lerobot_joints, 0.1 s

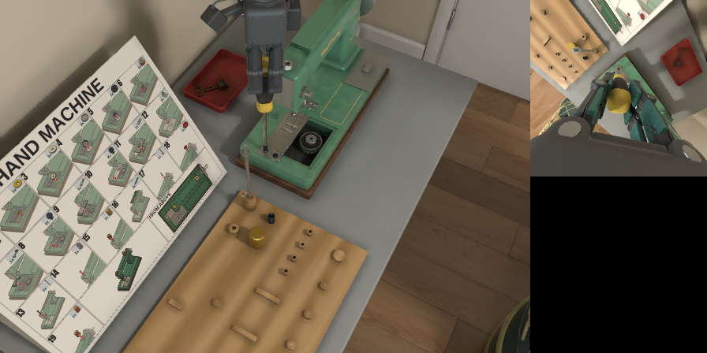R joints 119 8 54 62 131 79 20, 912 27 240, 0 1 -100, 35 -94 -1, 27. Torso joints 528. Base. Camera 727 605 840, 17 -54 -82, -96 -29 -1
{"j1.pos": 119.4, "j2.pos": 8.1, "j3.pos": 53.9, "j4.pos": 62.2, "j5.pos": 131.3, "j6.pos": 79.3, "j7.pos": 19.9, "grip.pos": 24, "t1.pos": 528.2, "forward.pos": 0.0, "left.pos": 0.0, "turn_left.pos": 0.0}

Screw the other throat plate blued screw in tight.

{"j1.pos": 121.5, "j2.pos": 6.5, "j3.pos": 49.0, "j4.pos": 62.2, "j5.pos": 136.1, "j6.pos": 77.4, "j7.pos": 43.9, "grip.pos": 0, "t1.pos": 527.4, "forward.pos": 0.0, "left.pos": 0.0, "turn_left.pos": 0.0}
